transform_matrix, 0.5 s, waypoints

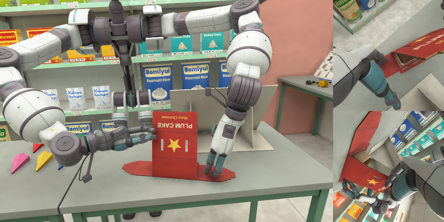R 675 141 156, 23 96 14, -96 25 -13, 4, tips 21 46 153, 30 70 154, 6 70 154. L 659 359 66, -61 -7 -79, -76 32 56, 119, tips 21 14 152, 30 -130 154, 6 -131 154. Base. Camera 1286 174 463, -94 4 -34, 7 100 -6
right matrix: 0.162 -0.960 0.230 0.675 0.101 0.248 0.963 0.141 -0.982 -0.133 0.137 0.156; gripper: 0.004; thumb: 0.021 0.046 0.153; index: 0.030 0.070 0.154; middle: 0.006 0.070 0.154
left matrix: -0.211 -0.760 -0.614 0.659 -0.944 0.322 -0.073 0.359 0.253 0.564 -0.786 0.066; gripper: 0.119; thumb: 0.021 0.014 0.152; index: 0.030 -0.130 0.154; middle: 0.006 -0.131 0.154
base: 0.000 0.000 0.000

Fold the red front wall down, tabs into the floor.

right matrix: 0.157 -0.960 0.231 0.686 0.134 0.253 0.958 0.121 -0.978 -0.119 0.168 0.165; gripper: 0.008; thumb: 0.021 0.044 0.153; index: 0.030 0.072 0.154; middle: 0.005 0.074 0.154
left matrix: -0.208 -0.747 -0.631 0.659 -0.944 0.323 -0.072 0.360 0.257 0.580 -0.772 0.059; thumb: 0.021 0.013 0.152; middle: 0.005 -0.149 0.151
